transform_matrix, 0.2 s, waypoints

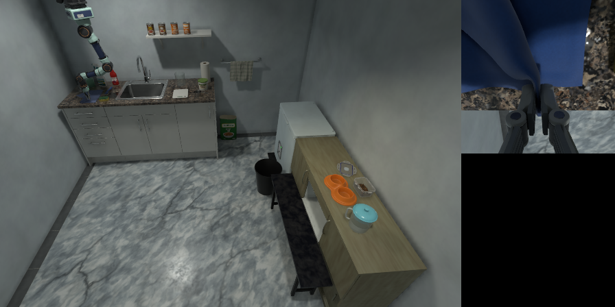R 108 173 164, 0 0 -100, -64 -77 0, 5. Base. Camera -2721 851 1395, 54 -55 -64, -72 -70 -1
matrix: 0.772 -0.636 0.002 0.108 -0.636 -0.772 -0.004 0.173 0.004 0.002 -1.000 0.164; gripper: 0.005
base: 0.000 0.000 0.000

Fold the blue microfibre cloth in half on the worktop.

matrix: 0.772 -0.636 0.001 0.105 -0.636 -0.772 -0.003 0.168 0.003 0.002 -1.000 0.157; gripper: 0.000
